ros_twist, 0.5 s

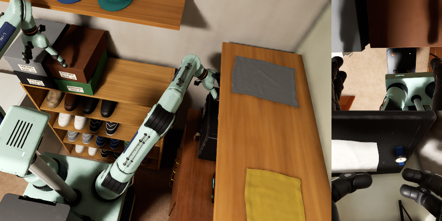R 599 -685 391, 10 -75 -65, 99 2 13, 47, tips 0 -35 159, 15 34 160, -15 34 160. L 490 225 513, 0 0 -100, 0 -100 0, 152, tips 0 92 177, 15 -91 178, -15 -91 178. Camera -247 -434 1398, 54 3 -84, 16 -98 7

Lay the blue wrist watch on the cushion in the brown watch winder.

right_twist: {linear: {x: 0.095, y: -0.158, z: -0.088}, angular: {x: -0.04, y: -0.11, z: 0.31}}
right_gripper: {position: 0.047}
right_thumb: {thumb_x: 0.000, thumb_y: 0.000, thumb_z: 0.000}
right_index: {index_x: 0.000, index_y: 0.000, index_z: 0.000}
right_middle: {middle_x: 0.000, middle_y: 0.000, middle_z: 0.000}
left_twist: {linear: {x: 0.000, y: 0.000, z: 0.000}, angular: {x: 0.00, y: 0.00, z: 0.00}}
left_gripper: {position: 0.152}
left_thumb: {thumb_x: 0.000, thumb_y: 0.000, thumb_z: 0.000}
left_index: {index_x: 0.000, index_y: 0.000, index_z: 0.000}
left_middle: {middle_x: 0.000, middle_y: 0.000, middle_z: 0.000}
